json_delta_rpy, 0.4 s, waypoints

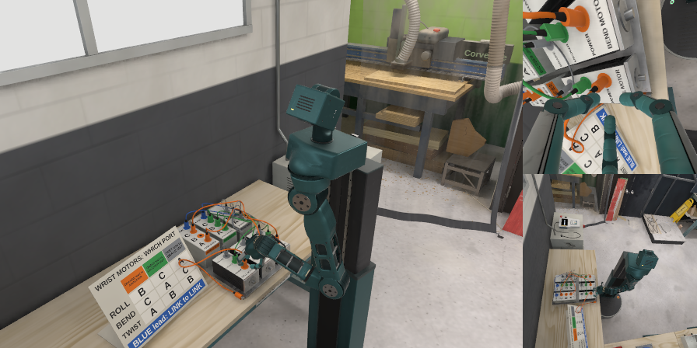R 123 -291 142, 12 -45 -89, 63 72 -28, 34, tips 0 -25 153, 22 13 153, -22 13 152. Base. Camera 852 757 1252, -54 -69 -48, -78 62 -2

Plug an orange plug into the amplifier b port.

{"arm": {"position": {"x": 32.3, "y": 7.9, "z": 2.7}, "rotation": {"roll": 17.3, "pitch": 11.4, "yaw": 6.9}, "grip": 0.24, "thumb": {"thumb_x": 0.0, "thumb_y": -1.5, "thumb_z": 0.0}, "index": {"index_x": 1.4, "index_y": 1.2, "index_z": 0.0}, "middle": {"middle_x": -1.2, "middle_y": 1.1, "middle_z": 0.0}}, "base": {"forward": 0.1, "left": 0.0, "turn_left": 0.0}}
